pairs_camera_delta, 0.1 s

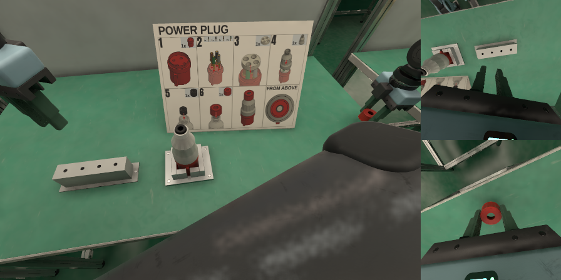R 513 -81 572, 0 58 81, -2 81 -58, 40. L -276 -35 305, 0 58 81, -97 -19 14, 22. Camera 457, 0 -59 -81

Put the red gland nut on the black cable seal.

R: position x=-2 y=-14 z=-20 rotation rx=-0.3 ry=-2.1 rz=-2.9 grip=-5 | L: position x=+0 y=+0 z=+0
